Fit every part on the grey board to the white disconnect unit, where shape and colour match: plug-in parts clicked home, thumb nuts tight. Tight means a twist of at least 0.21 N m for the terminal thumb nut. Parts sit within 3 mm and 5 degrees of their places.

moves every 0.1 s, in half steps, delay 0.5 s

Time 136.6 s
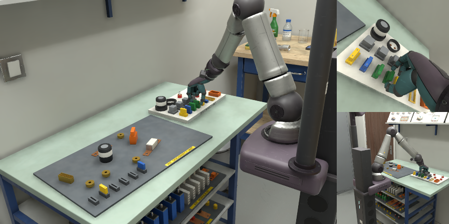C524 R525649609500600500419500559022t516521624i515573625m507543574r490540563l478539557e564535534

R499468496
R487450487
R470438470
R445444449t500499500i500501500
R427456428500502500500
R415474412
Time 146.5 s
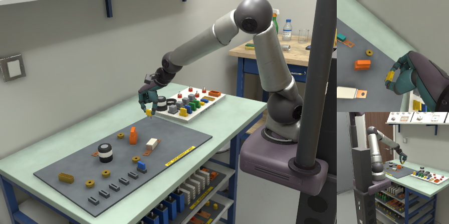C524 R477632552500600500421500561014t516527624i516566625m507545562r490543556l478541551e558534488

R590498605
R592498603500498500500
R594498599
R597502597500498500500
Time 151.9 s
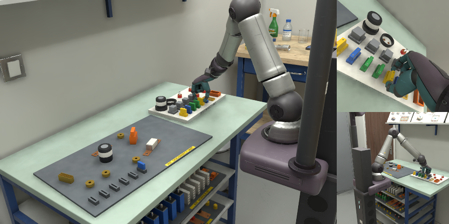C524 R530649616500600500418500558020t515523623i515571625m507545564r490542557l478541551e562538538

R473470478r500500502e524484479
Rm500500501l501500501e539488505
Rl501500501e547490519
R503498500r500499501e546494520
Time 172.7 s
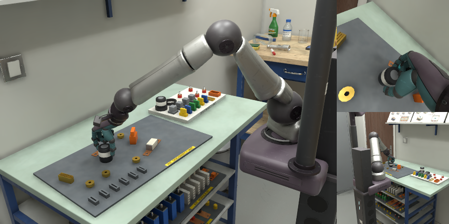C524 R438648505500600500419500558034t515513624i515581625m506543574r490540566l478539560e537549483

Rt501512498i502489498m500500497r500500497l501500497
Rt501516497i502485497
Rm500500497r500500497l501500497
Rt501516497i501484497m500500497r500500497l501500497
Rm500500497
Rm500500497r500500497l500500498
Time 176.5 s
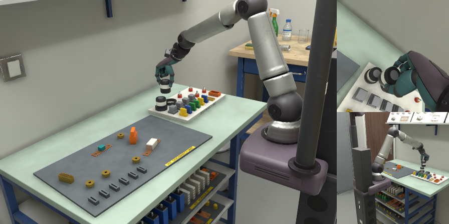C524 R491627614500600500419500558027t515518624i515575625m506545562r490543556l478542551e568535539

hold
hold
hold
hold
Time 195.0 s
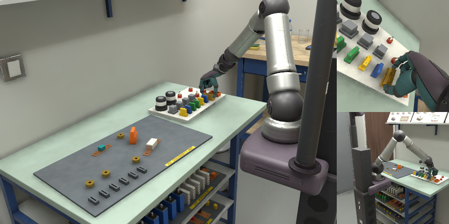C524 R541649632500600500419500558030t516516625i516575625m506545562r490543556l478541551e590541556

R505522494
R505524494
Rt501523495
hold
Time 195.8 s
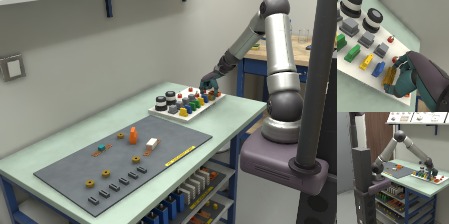C524 R541651631500600501419499558028t516517624i515576625m506545562r490543556l478541551e591541557

R500504500t499500500i500499500
R500502500t500498500i500502500
Rt500497500i500504500
Rt500495500i500506500m500499503r500499502l500499501
Ri501506500m500499506r500496503l500498505
Rt500496500r500499505l500499504
R500496497t500499500i501501500m500500506r500499503
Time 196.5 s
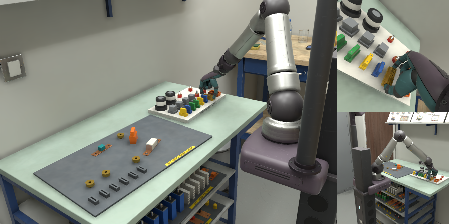C524 R541651632500600500419500558031t515515624i514577625m506545562r490543556l478541551e591542557

R500478497i500499500m500500506r500501505l501499504
R498458497t500501500l501499504
R486438485m500500503r500501503
R471430469t500507500i500494500r500499503l500500502
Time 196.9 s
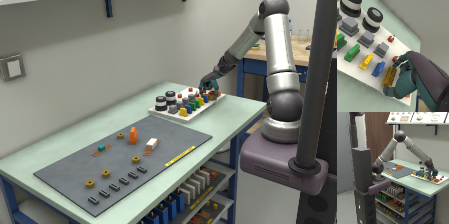C524 R541652632500600500419500558038t515511624i515583625m506544567r490540558l478540554e591542557

R447436445500498500500t500512500i500487500
R429452424t500511500i500488500
R416472410t500502500i500497500
R410488405t500504499i500495499m500500499r500500499l500500499
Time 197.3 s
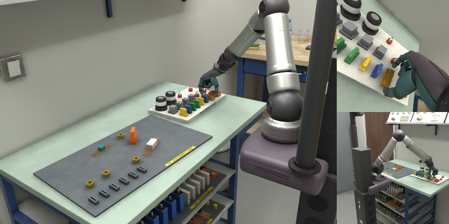C524 R541647632500600500419500558038t515510624i515583625m506544573r490541564l479539558e590540555

R409496404t500501500i500497500m500499500r499500500l501500500
R409498404t500502500m500500501
R409498404500498500500t500502501m500500501
R410498405t500502500i500498500
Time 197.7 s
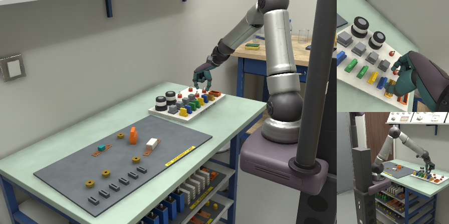C524 R531637622500600500418500557021t515521624i515571625m506544574r490540566l478539560e586535545

R409500404t500510498i501489497m500500498r501500498l500500498
R409498404t500504499i500497499m500500499r501500500l500500499
R409498404t500510498i501492498m500500498r500501498l500500498
R408498407t499496502i499506502m500500501r500500501l500500501
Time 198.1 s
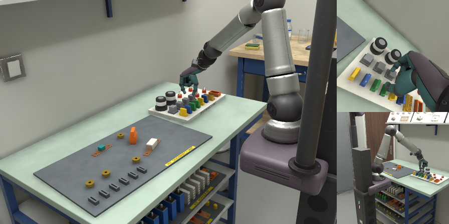C524 R514636605500600500418500557019t515523624i515569625m506543574r490540566l479539560e581531536

R408498407
R407498405500498500500
R409498404t500498500
R409500404
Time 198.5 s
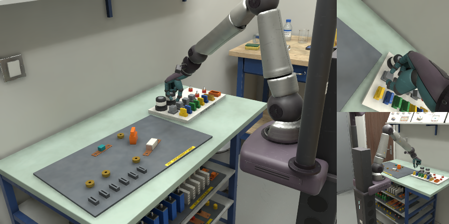C524 R498636588500600500418500557009t516529623i516563624m506543573r490540565l479539559e573530528

R409500404
R409498404
R410498405e445528431
R410498405e446532433
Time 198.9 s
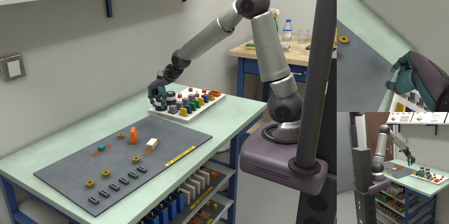C524 R481636571500600500417500556015t515526625i515567625m506543574r490540566l478539559e564531518

R408498407e446536436
R408500407501498502500e448540442
R411504407e447544445
R415510409e448548449
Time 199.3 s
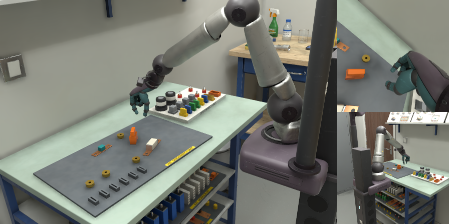C524 R464636554501600500417501556015t515526624i515568626m506543574r490540566l478539559e554534507

R424524420e448552455
R436538433498498501500e449552463
R458548454
R477546473
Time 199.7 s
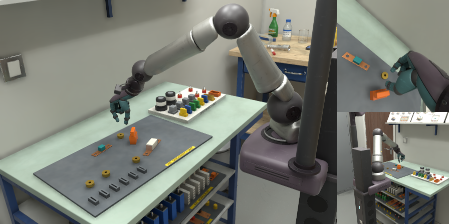C524 R447636537501600500417500556015t515526624i515568626m506543574r490540566l478539559e544540496

R490532487
hold
hold
hold
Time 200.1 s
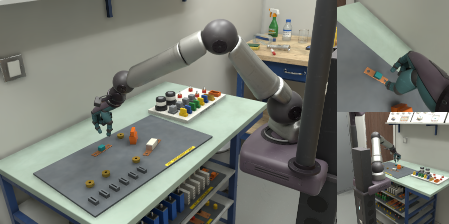C524 R434641523501600500416500555015t515526624i515568626m506543574r490540566l478539559e535549488

hold
hold
R504498502
R505498504
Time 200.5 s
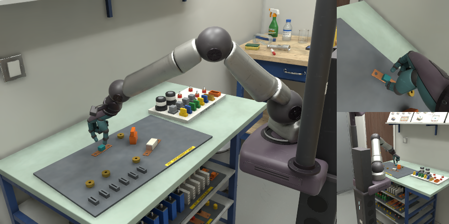C524 R431647521500600500416500555015t515526624i515568626m506543574r490540566l478539559e531553485

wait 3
R503508500
R504520502500502500500
R504526502
R501524502
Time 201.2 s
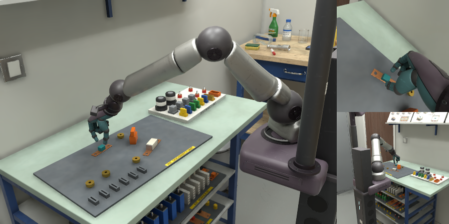C524 R432647521500600500416500555015t515526624i515568626m506543574r490540566l478539559e531553486

R501520502
R503518500
R503514500
hold
hold
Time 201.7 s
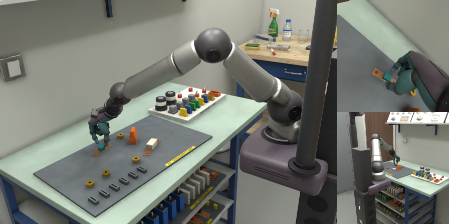C524 R432650521500600500417500555015t515526624i515568626m506543574r490540566l478539559e530555485

Rt500506500i500495500
hold
Rt500505500i500494500
Rt500504500i500494500
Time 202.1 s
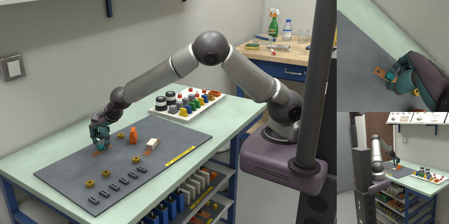C524 R432653521500600500417500555015t515526624i515568626m506543574r490540566l478539559e529556485

Rt500504500i500494500
Rt501502499i501496499
Rt501506498i501493497m500500498r500500498l500500499
Rt501511496i502489496m500500497r500500497l501500497
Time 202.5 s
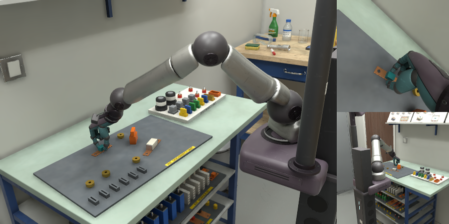C524 R431654521500600500417500555009t515530624i515564626m506543574r490540566l478539559e529556485

Rt501512496m500500497r500500497
Rt501512497i502489497m500500497r500500497l501501497
Rm500500497r500500497
Rm500500497r500500497l500501498
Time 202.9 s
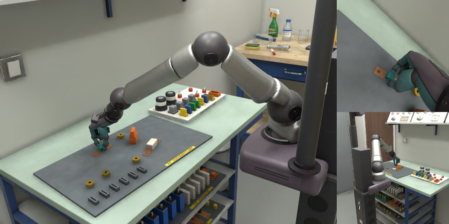C524 R431654521500600500417500555006t515531625i515561626m506543574r490540566l478539559e529556485

Rm500500497r500500497l500500498
hold
R503494500m500500497r500501497l500501498
R503476500
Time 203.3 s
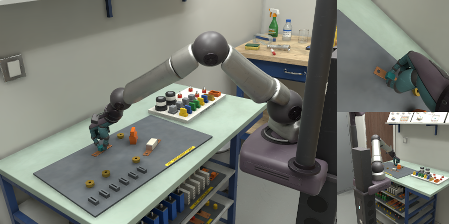C524 R431654521500600500417500555005t515532624i516560626m507544571r490540563l479539556e529556485

R505454504m500500497l500501498
R515430516m500501498r499501499
R529418531
R547416555
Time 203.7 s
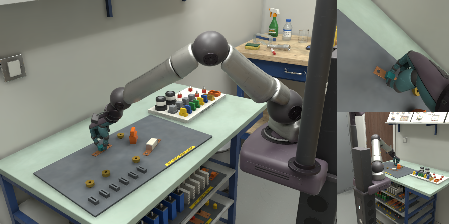C524 R431654521500600500417500555005t515532624i516560626m507544567r491540559l479540554e529556485

R563424575m500500499r500502499l500501500
R575442591500502500500
R582460601
R588478604
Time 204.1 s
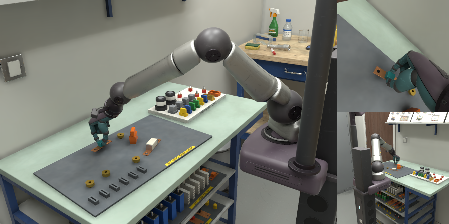C524 R432647522500600500417500555005t515532624i516560626m507544564r490541557l478541551e531553486

R589488606
R589496606
R589498606
R588498609
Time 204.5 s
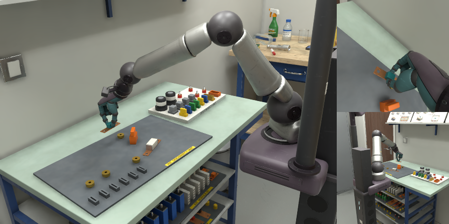C524 R442634534500600500417500556005t515532624i516560626m507545563r490543556l478542551e541543493

R590498607500502500500
R590496607
R590498607
R588498609
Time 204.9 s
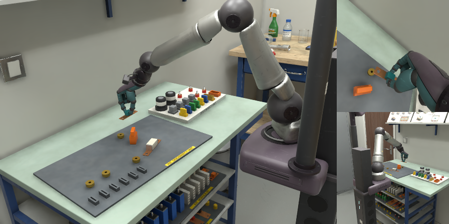C524 R457631553500600500417500556005t515532624i516560626m507545563r490543556l478542551e550536504

R588498609
R589498606
R589498606500502500500
R589498606e529508551
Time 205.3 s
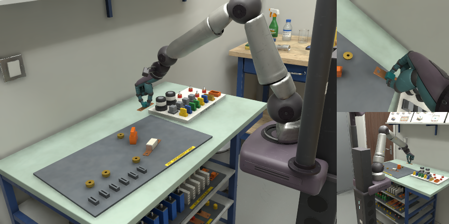C524 R472631572500600500418500557005t515532624i516560626m507545563r490543556l478542551e558533515

R588498609
R590498607
R590498607
R589498606
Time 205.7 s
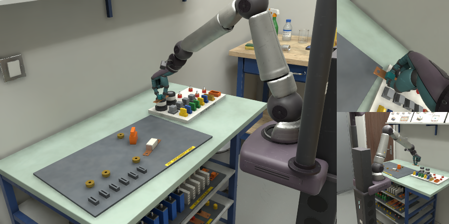C524 R488631591500600500418500557005t515532624i516560626m507545563r490543556l478542551e566532527

R587500604
R587500604500502500500
R586504603
R579512596
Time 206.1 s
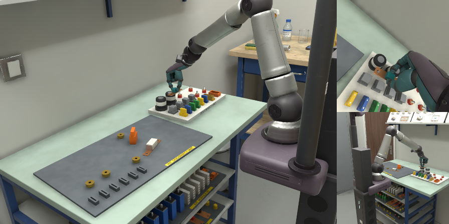C524 R503631611500600500418500557005t515532624i516560626m507545563r490543556l478542551e571533536

R569522583
R552534561
R535538539
R519528518
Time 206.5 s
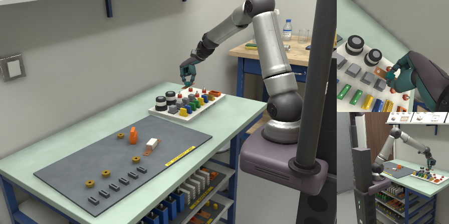C524 R519632630500600500418500558005t515532624i516560626m507545563r490543556l478542551e576537547

hold
hold
hold
hold
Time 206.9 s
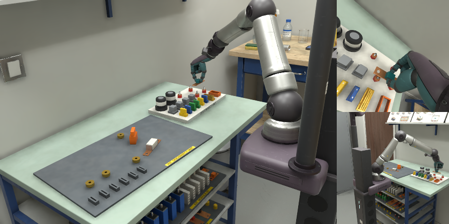C524 R531635645500600499419501558005t515532624i516560626m507545563r490543556l478542551e580543557

hold
R499498496
R498498494t502511497
hold
